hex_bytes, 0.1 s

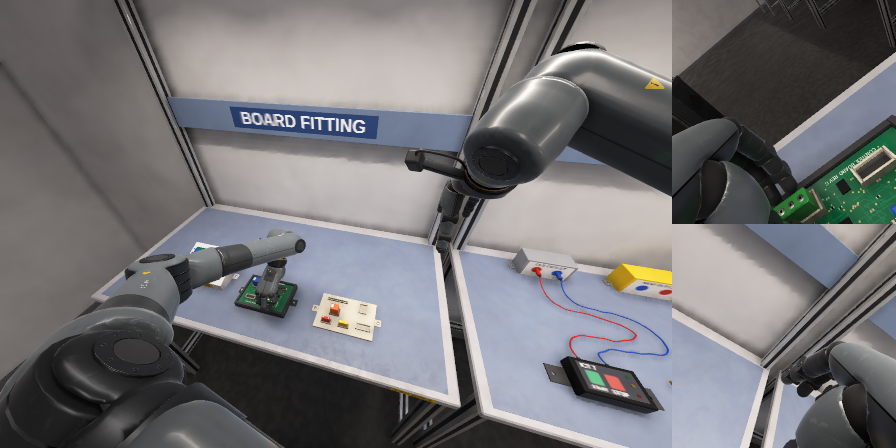R 204 266 321, 0 100 0, 43 0 90, 96, tips 17 -13 122, 29 106 123, 6 107 125, -18 107 121. L -231 696 436, -3 100 -2, 26 3 96, 23, tips 17 -27 124, 25 -67 125, 6 -66 124, -13 -41 60. Base. Camera 746, 0 63 77, 100 0 0

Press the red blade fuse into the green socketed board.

8008008008008008000008008008008008008008008008008008008007FC7F1775800800800C488007DE8017F9817802800800800802806814800800800
